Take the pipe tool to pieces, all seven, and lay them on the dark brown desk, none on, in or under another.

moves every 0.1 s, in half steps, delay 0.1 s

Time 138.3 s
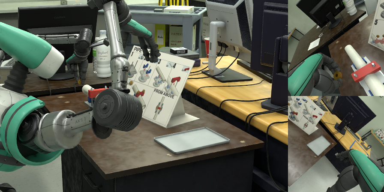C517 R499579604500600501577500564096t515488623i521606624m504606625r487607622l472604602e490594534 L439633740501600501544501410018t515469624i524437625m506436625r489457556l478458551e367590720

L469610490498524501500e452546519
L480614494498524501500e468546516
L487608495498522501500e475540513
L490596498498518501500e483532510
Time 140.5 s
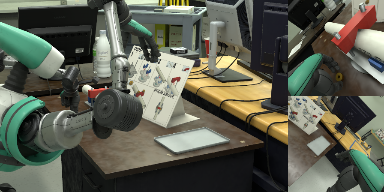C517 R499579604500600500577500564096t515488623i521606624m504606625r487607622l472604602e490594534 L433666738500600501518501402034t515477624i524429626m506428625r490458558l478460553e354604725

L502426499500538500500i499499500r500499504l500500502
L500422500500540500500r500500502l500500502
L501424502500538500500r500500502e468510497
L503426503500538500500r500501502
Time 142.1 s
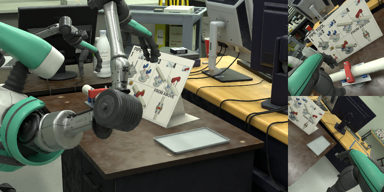C517 R499579604500600500577500564096t515488623i521606624m504606625r487607622l472604602e490594534 L452621743500600500423500436065t515493624i523413626m506413625r490459566l478461560e353602724

L528552509502530499500t500512500i500489500m500489500
L516542506500524500500t500516499i500488501m500484501
L506524504499514498500i500492500m500488500
L501512502499506498500i500494499
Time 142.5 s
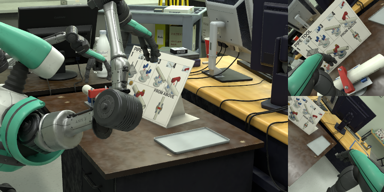C517 R499579604500600500577500564096t515488623i521606624m504606625r487607622l472604602e490594534 L458631745500600500411500454092t515507624i524401625m506400625r490459566l478461560e356607726

Le497496497
Li500498499
hold
L500504500
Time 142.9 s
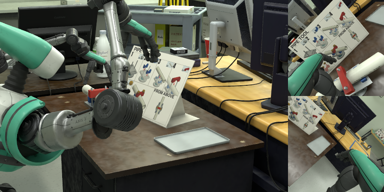C517 R499579604500600501577500564096t515488623i521606624m504606625r487607622l472604602e490594534 L458632746501600500410500457096t515512623i523397625m506393625r490459566l478461560e355607726

L499520503
L498538505500498500500
L496546506
L497544503
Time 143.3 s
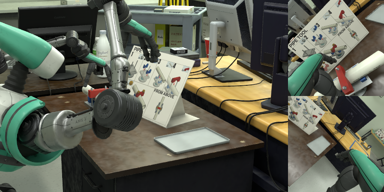C517 R499579604500600500577500564096t515488623i521606624m504606625r487607622l472604602e490594534 L458637746500600500410500456096t515512623i523398626m506393625r490459566l478461560e354609726

L498532501
L499520498t500496501i500499500m500503500
L500510500m500504500
Lt500493501i500498499m500503500
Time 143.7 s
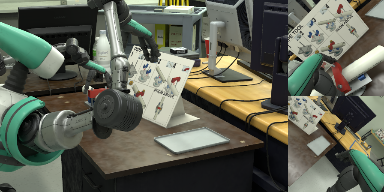C517 R499579604500600501577500564096t515488623i521606624m504606625r487607622l472604602e490594534 L458643746501600500410500456096t515512623i523398625m506394625r490459566l478461560e353611726

Lt500493500m500506500
L500500500t500494500
Lt500495500m500505500
Lt500498500m500505500
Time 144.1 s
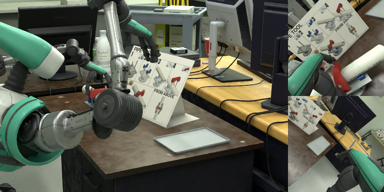C517 R499579604500600500577500564096t515488623i521606624m504606625r487607622l472604602e490594534 L458644747500600500410500456090t515503624i523396625m506400625r490459566l478461560e353611726

Lt500497501i500504501m500501500
Lt501486501i500509502m500506500r500500499l501499499
Lt501474500i500514503m500511500r500500497l501500497
L500488500t502466499i499515503m500515500
L502470499m500515500r500500497l501500497
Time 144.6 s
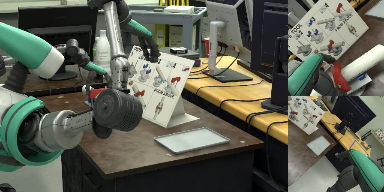C517 R499579604500600501577500564096t515488623i521606624m504606625r487607622l472604602e490594534 L458644747500600500410500456084t515500624i524401626m506403625r490460564l479461558e353611726

L502448499t501468498i499514502m500517500r500500497l501499497e508478499
L500432500t501467498m500516499e511474495
L495426513r500500497l500500498e508474494
L487432534500502500500t502467498r500499497l500500498
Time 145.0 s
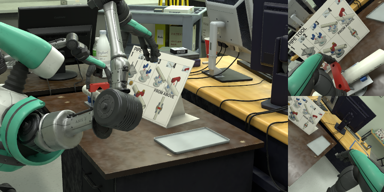C517 R499579604500600501577500564096t515488623i521606624m504606625r487607622l472604602e490594534 L458634747501600500410501456083t515500624i523402626m506403625r490460561l479460555e355607726

L476442561
L471452583500504500500
L466462596500504500500r500499498l500499498
L466470600500504500500
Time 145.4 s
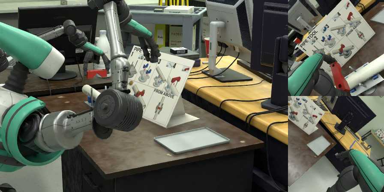C517 R499579604500600500577500564096t515488623i521606624m504606625r487607622l472604602e490594534 L454624757501600500410500457083t515500624i523402626m506403625r490459558l479460553e356605725

L462488602503504501500e522492499
L460510603503504501500r500499499l500499499
L461538594502504499500
L468562580500504500500
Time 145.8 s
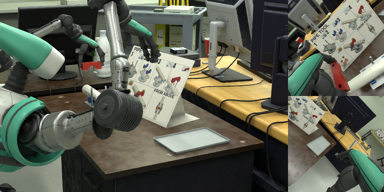C517 R499579604500600500577500564096t515488623i521606624m504606625r487607622l472604602e490595534 L447621778500600500408500460083t515500624i523402626m506403625r490458557l478459551e360604725

L475584561500504500500
L483600547502504499500
L488610532502504499500e485540506
L491608519502504499500e483536505
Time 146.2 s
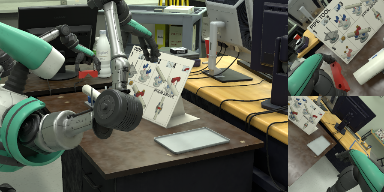C517 R499579604500600501577500564096t515488623i521606624m504606625r487607622l472604602e490595534 L441637791500600500407500463083t515500624i523402626m506403625r490457556l478458551e362611727

L492602508e483534505
L494598501500502500500e482536504
L497580499
L500558500
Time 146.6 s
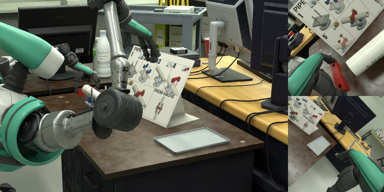C517 R499579604500600501577500564096t515488623i521606624m504606625r487607622l472604602e490594534 L440658794500600500406500465083t515500624i523402626m506403625r490457556l478458551e359618728

L500536500
L500522500
L500514500
hold
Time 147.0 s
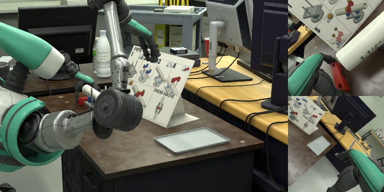C517 R499579604500600501577500564096t515488623i521606624m504606625r487607622l472604602e490594534 L440668794500600500406500465083t515500624i523402626m506403625r490457556l478458551e358622728

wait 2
Lt500483500i500507501m500508500
L500502500t501500500i500501500m500501500
Lt500501500i500499500m500499500
L500500500t500501500i500498500m500498500
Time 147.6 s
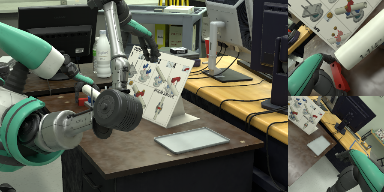C517 R499579604500600500577500564096t515488623i521606624m504606625r487607622l472604602e490594534 L440669794501600500406501465084t515501624i523402626m506403625r490457556l478458551e358622728

L500490500t500501500i500498500m500498500
L502474499500498500500t500501500i500498500m500497500
L503440497t500510498i500496499m500493500r500501502l500501503
L501412493500498500500t500504500i500499500m500501500
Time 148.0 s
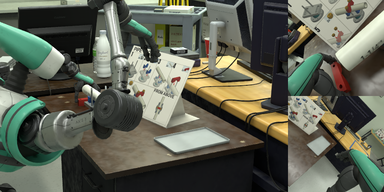C517 R499579604500600500577500564096t515488623i521606624m504606625r487607622l472604602e490594534 L440666794501600500406501465091t515504624i524398625m506400625r490457556l478458551e358621728

L504390485500496500500t500501501i500502501m500502500r500502506e503458497
L507388475t500492502m500502500r500501508l501502507e499454494
L513392459501496502500t500492501i500507500m500505500r500501507
L520406445501494502500t500493500i500510500m500508500
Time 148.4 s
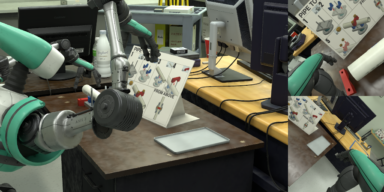C517 R499579604500600501577500564096t515488623i521606624m504606625r487607622l472604602e490594534 L441645790501600500407501463091t515505625i524399626m506400625r490460563l478461557e358612727

L531418427500494500500t500491499i500510499m500512500
L536430414500496500500t500491499i500509499m500510500
L538448402500496500500t500493500i500501500m500504500
L537468396498496501500t500499500i500501500m500501500e490482493
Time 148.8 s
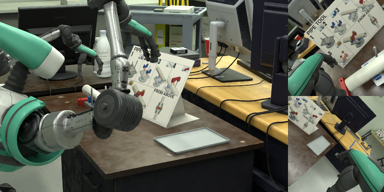C517 R499579604500600500577500564096t515488623i521606624m504606625r487607622l472604602e490594534 L446631778500600501409501460070t515495624i523411625m506411625r490460566l479461560e357609726

L536496394498496501500t500499500i500502500m500501500
L534514404498496501500
L524532430
L514532461499498498500
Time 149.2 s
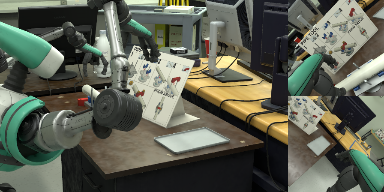C517 R499579604500600501577500564096t515488623i521606624m504606625r487607622l472604602e490594533 L454628758500600501410500457065t515493624i523413625m506413625r490460566l479461560e355607726

L504522485
L500508496
hold
hold
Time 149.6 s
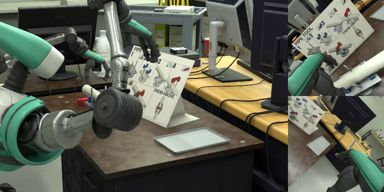C517 R499579604500600500577500564096t515488623i521606624m504606625r487607622l472604602e490594534 L456633753501600501410501456064t515492624i523414625m506413625r490460566l479461560e354608726

L497518499498498501500
L494538496
L495558498
L497562499e483514501
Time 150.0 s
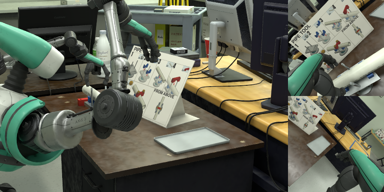C517 R499579604500600500577500564096t515488623i521606624m504606625r487607622l472604602e490594534 L455638752500600500411500455064t515492624i523414625m506413625r490460566l479461560e353609726

L498562501
L497552499
L497536499
L497522497t500497500i500503500m500503500
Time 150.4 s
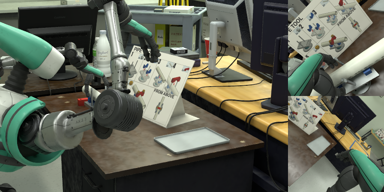C517 R499579604500600500577500564096t515488623i521606624m504606625r487607622l472604602e490594534 L455649752500600500411500455064t515492624i523414625m506413625r490460566l479461560e351613726

Lt500495500i500505500m500505500
Lt500492500i500508500m500507500
Lt500488500i500511500m500511500
L499496498t500489500i500512500m500512500
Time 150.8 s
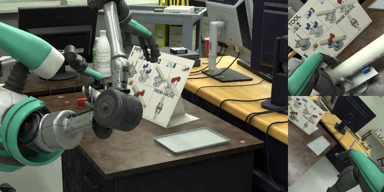C517 R499579604500600501577500564096t515488623i521606624m504606625r487607622l472604602e490594534 L455651752500600500411500455052t515487624i523420625m506419625r490460566l479461560e350614726

Lt500490500i500510500m500511500
Lt500495499i500503500m500502499r500500499l500500499
Lt502480494i499509497m500508496r500500497l500499498
Lt503465487i498517495m500515493l501500497
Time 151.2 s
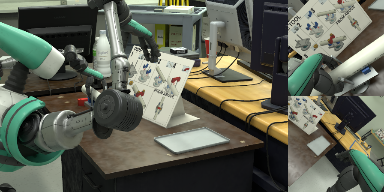C517 R499579604500600500577500564096t515488623i521606624m504606625r487607622l472604602e490594534 L455651752500600500411500455038t515479624i524426626m506426626r490460565l479461559e350613726

Lt504464486i498519494m500517493r500500497l501499497
L500494500499500498500t504462485i498523494m499521493r500500497
L498490501494500496500r500500497l501500498
L496476502489500494500r500500497l500500498
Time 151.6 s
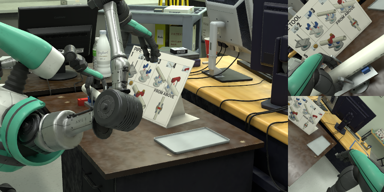C517 R499579604500600500577500564096t515488623i521606624m504606625r487607622l472604602e490594534 L455651752501600499411500455035t515477624i524427625m506427624r490460562l479460556e350614726

L496456502486500493500r500500497l500500498
L496432502489500494500t503462485i498521494m500518494l500500498
L496416502t503464487i498520495m500516495r500499498l500499498
L503404497t503466488i498519495m500515495l500499498e519470498
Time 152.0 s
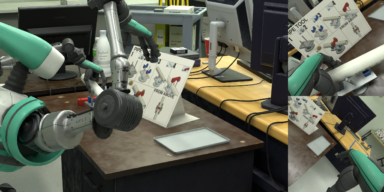C517 R499579604500600500577500564096t515488623i521606624m504606625r487607622l472604602e490594534 L454641752505599491411500455035t515477624i524428625m506428624r491460559l479460553e350613726

L511398491t503468489i498518495m499515495r499499498e531462495
L532406477t503470490i498517496m499514496r499499499l500499499e548454494
L558424463500502500500t503471491i498516496m499513496r499499499
L583454450t503472491l500499499
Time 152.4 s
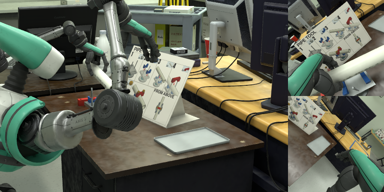C517 R499579604500600500577500564096t515488623i521606624m504606625r487607622l472604602e490594534 L460621748505599491411500455035t515477624i523427625m506428625r490458557l478459551e359604725

L595488447500502500500t503473492i499515496m500512496r500498499
L595522447
L589548450t503472491i499516496m500513496e563500490
L578568455499502498500t504470490i498516496e551508493
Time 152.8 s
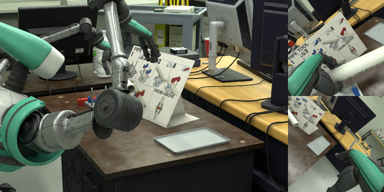C517 R499579604500600500577500564096t515488623i521606624m504606625r487607622l472604602e490594534 L477622739504599491410500456035t515478624i524428625m506428625r490457556l478458551e371601724

L564586463t504469490i498517496m500514496e542520497
L551600473t504468489i498518495m500515495e531534502
L538606481502502499500t504467488e523534503
L528608485e515538504
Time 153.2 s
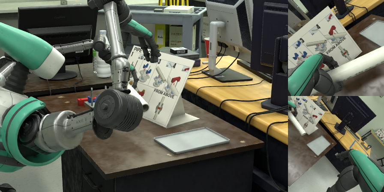C517 R499579604500600500577500564096t515488623i521606624m504606625r487607622l472604602e490595534 L490640733504599490410500457035t515478624i524428625m507428625r490457556l478458551e381605723

L519614489e509540505
L512610493499502498500e507542506
L505590496t504468489e504534505
L498562496e500524504
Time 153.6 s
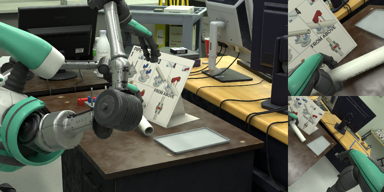C517 R499579604500600500577500564096t515488623i521606624m504606625r487607622l472604602e490594534 L494662731504599491409500459035t515477624i524428625m507428625r490457556l478458551e384612724

L497538497
L498516496t504469490i498517496m499514496
L499504498
hold
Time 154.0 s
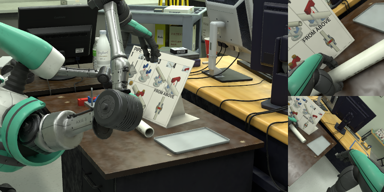C517 R499579604500600500577500564096t515488623i521606624m504606625r487607622l472604602e490595534 L494669730505599491409501459035t515477624i524428625m507428625r490457556l478458551e384616724

Lt504471491i498516496
hold
L500500500t502479494i498512497m500510497
Lt501493498i499504499m500503499
L500502500t500501500i500499500m500499500
Lt500501500i500499500m500499500
L499500498t500501500i500498500m500498500
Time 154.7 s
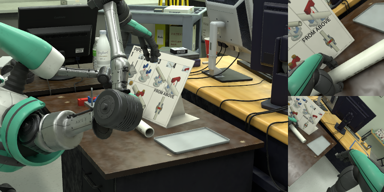C517 R499579604500600501577500564096t515488623i521606624m504606625r487607622l472604602e490595534 L494669730505599491409501459038t515480624i524427625m507427626r490457556l478458551e384616724

L499498498500498500500t500501500i500497500m500497500
L499496498t500506500i500494500m500494500r500501501l500501501
L499488498t500511500i500490500m500490500r500500503
L499474498t500511500i500491500m500491500r500501505l501502505
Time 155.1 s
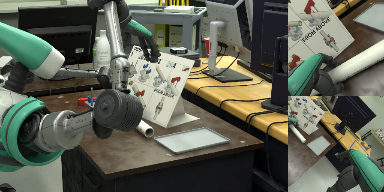C517 R499579604500600500577500564096t515488623i521606624m504606625r487607622l472604602e490595534 L494669730505599491409501458046t515483624i524422625m507422626r490457556l478459551e384616724

L500448500503500501500r500503505l501501504
L496426502506500504500t500503500r500502506l501502504
L476410504514498507500l500501505e487452495
L449408507523498512500t500501500i500499500m500498499r500499503
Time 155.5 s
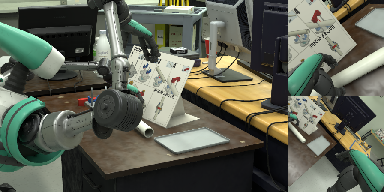C517 R499579604500600500577500564096t515488623i521606624m504606625r487607622l472604602e490595534 L493658730503600493409500458062t515492624i524415625m507415626r490460563l479461556e384613724

L426410511527498512500t500502500i500498500r500500502
L414418509528498514500m500498500
L411430511526496515500t500504500i500496500m500496500
L413442510526498515500t500502500i500498500m500498500e443470499
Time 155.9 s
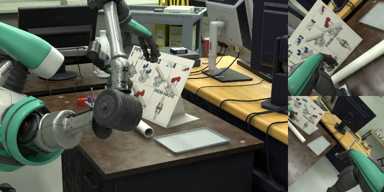C517 R499579604500600500577500564096t515488623i521606624m504606625r487607622l472604602e490594534 L478641732495599512410501456066t515494624i524413625m507413625r490460566l478461559e375604724

L428466510521498513500t500504500i500496500m500496500e454480499
L445486509515498509500e461490500
L469498505
hold
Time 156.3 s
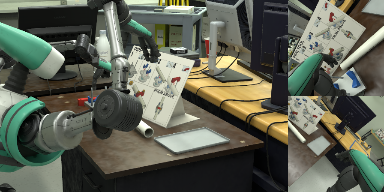C517 R499579604500600500577500564096t515488623i521606624m504606625r487607622l472604602e490595534 L465635735488596524411501455074t515497624i524409625m507409625r490460566l478461559e365600724

hold
hold
L500500500
hold
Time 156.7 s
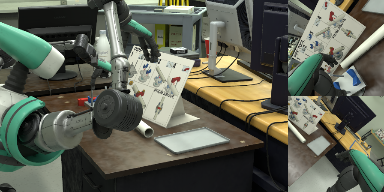C517 R499579604500600500577500564096t515488623i521606624m504606625r487607622l472604602e490594534 L464635735488596524411500455075t515498624i524409625m507408625r490460566l478461559e364599724

L500502500
L499520498
L501542497501502502500
L501560497
L502566499
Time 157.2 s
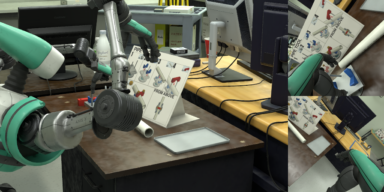C517 R499579604500600501577500564096t515488623i521606624m504606625r487607622l472604602e490594534 L464641734487596525410500456075t515498624i524409625m507408625r490460566l478461559e364601724

L499564498
L497554499
L497540499e495508504
L499526498t500495500i500503500m500503500
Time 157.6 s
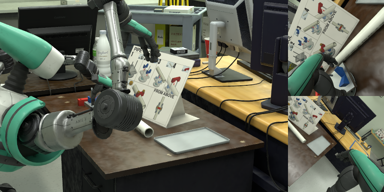C517 R499579604500600500577500564096t515488623i521606624m504606625r487607622l472604602e490594534 L464654734487596525410499456075t515498624i524409625m507408625r490460566l478461559e364606726

Li500502500m500501500
Lt500490500i499505500m500504500r500500499l501499499
Lt500495500i500504500m500504500r500500501l501500500
Lt500495500i500509500m500510500
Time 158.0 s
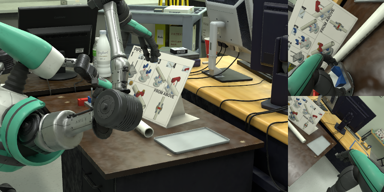C517 R499579604500600501577500564096t515488623i521606624m504606625r487607622l472604602e490594534 L464655734487596525410500456065t515491624i524412625m507411625r490460565l479461559e364606726

Lt500496500i500505500m500511500r500500501
Lt500496500i500505500m500505500
Lt500496500i499500500m500499500
L497500499t500495500i500503500m500503499r500500499
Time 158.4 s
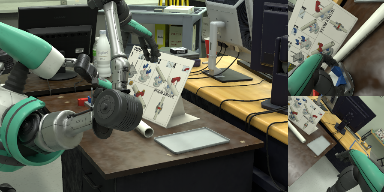C517 R499579604500600500577500564096t515488623i521606624m504606625r487607622l472604602e490594534 L464655734487596525410500456054t515487624i524418625m507418625r490460566l479461560e364606726

Lt501487499i500507500m499508499r500500497l500500498
L498494501t501480497i500512499m499513497
L498484501r500500497l501500497
L498468495500498500500t501479496i499513498m500513497r500500497
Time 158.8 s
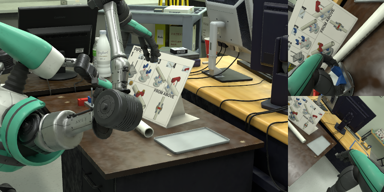C517 R499579604500600500577500564096t515488623i521606624m504606625r487607622l472604602e490594534 L464655734487596525410500456051t515485624i524419626m506419625r490460564l479461558e364606726

L495454483500492500500r500500497l501499497
L490456457500486500500i499512499r500500497
L484474424500478500500i499511499r500500497l500500498e517470490
L479502402500474500500l500500498
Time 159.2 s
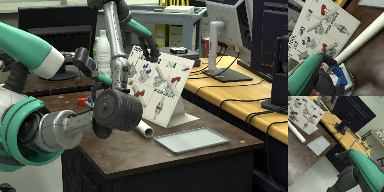C517 R499579604500600500577500564096t515488623i521606624m504606625r487607622l472604602e490594534 L463647729486596524413500450051t515486624i524420625m507420625r490460560l479460555e364603725

L474528402500472500500r500499497l500500498
L474554417500474500500
L477574434501474502500
L483578451501478502500r499499499l500499499e544510496
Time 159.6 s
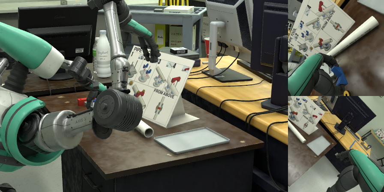C517 R499579604500600500577500564096t515488623i521606624m504606625r487607622l472604602e490594534 L458654711483596521424501435051t515486624i524420625m507420625r490459557l479460552e370600724

L490568472500482500500e536510497
L494550487500488500500
L498536495t502478496r500499499l500499499
L501522497
